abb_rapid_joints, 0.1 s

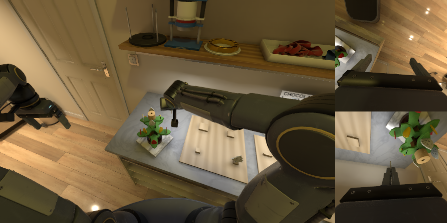R joints -56 25 -28 101 -33 39 46, 511 -33 1147, 57 3 -82, -6 100 0, 2. L joints 4 11 -25 78 -13 82 -28, 400 464 1163, 0 0 -100, 0 100 0, 110. Torso joints 569. Base. Camera 54 -1 1585, 70 -2 -71, -3 -100 0
T_ROB_R: MoveAbsJ [-56.4,24.6,-28.0,100.6,-33.2,39.2,45.7], vmax, fine, tool0;
T_ROB_R: g_MoveTo 2.0;
T_ROB_L: MoveAbsJ [3.8,11.1,-25.4,78.4,-13.0,82.0,-27.7], vmax, fine, tool0;
T_ROB_L: g_MoveTo 110.0;
Set_torso [569.3];
Set_base [0.0,0.0,0.0];

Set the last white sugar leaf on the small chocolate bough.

T_ROB_R: MoveAbsJ [-58.6,29.5,-26.8,96.9,-32.3,40.3,49.3], vmax, fine, tool0;
T_ROB_R: g_MoveTo 3.9;
Set_base [0.0,0.1,0.0];
